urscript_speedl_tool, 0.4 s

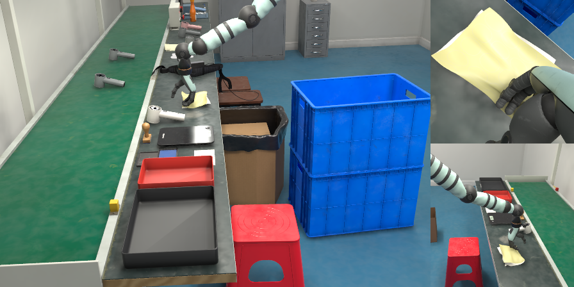R -197 755 2149, -61 79 2, 78 60 15, 46, tips 15 16 124, 23 77 125, 5 77 125, -13 77 122, -34 77 109. Base. Camera 792, -2 42 91, 100 4 0

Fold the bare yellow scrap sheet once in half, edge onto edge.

speedl(in_tool([-0.001, 0.014, 0.012, 0.00, 0.00, 0.00]), a=5)
rq_move(132)
set_thumb([0.000, 0.000, 0.000])
set_index([0.000, 0.000, 0.000])
set_middle([0.000, 0.000, 0.000])
set_ring([0.000, 0.000, 0.000])
set_little([0.000, 0.000, 0.000])
set_base([0.000, 0.000, 0.000])
